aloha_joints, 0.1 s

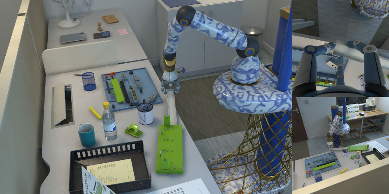R joints 15 55 -31 112 -125 -27 24, 374 -289 50, -2 -6 -100, 33 94 -6, 40, tips 0 -25 145, 26 13 146, -27 16 145. Torso joints 593. Base. Camera 826 1358 1106, -15 -83 -54, -97 22 -6
[0.265, 0.961, -0.542, 1.947, -2.190, -0.470, 0.421, 0.28, 0.000, -0.025, 0.145, 0.026, 0.013, 0.146, -0.027, 0.016, 0.145, 0.593, 0.000, 0.000, 0.000]

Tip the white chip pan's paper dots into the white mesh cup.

[0.314, 0.999, -0.507, 1.919, -2.163, -0.472, 0.391, 0.18, -0.001, -0.023, 0.145, 0.001, 0.009, 0.137, -0.002, 0.011, 0.136, 0.593, 0.000, 0.000, 0.000]
